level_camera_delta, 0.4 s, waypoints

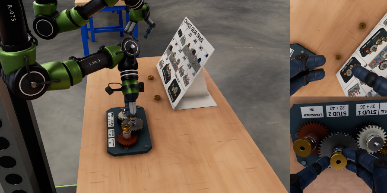R -61 615 841, 0 100 -1, -17 1 98, 21, tips 0 -22 144, 12 16 146, -12 17 146. L -29 447 1157, 0 100 0, 80 0 61, 38, tips 0 28 130, 12 -27 130, -12 -27 131. Base. Camera 698, -1 53 85, 100 2 0

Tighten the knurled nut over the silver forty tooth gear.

R501500500500499500507t500498500i500503500m500503500 L500500500500500500499t500500500i500500500m500500500
